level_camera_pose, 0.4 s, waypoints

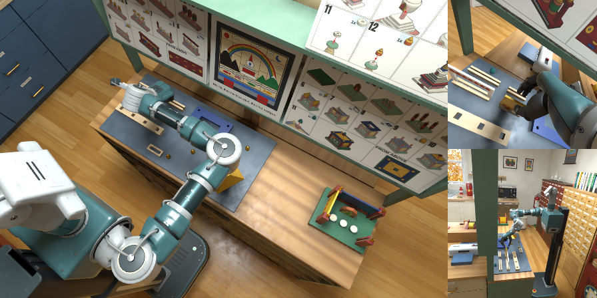R -286 901 584, -15 99 8, 53 0 85, 26, tips 15 26 125, 24 67 126, 6 67 126, -10 40 66, -21 39 59. Base. Camera 1027, -4 92 39, 100 5 0
R428725396485599508553500585026t500500500i500500500m500500500r500500500l500500500 B500500500

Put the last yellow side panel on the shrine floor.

R429733396485599509554501584026
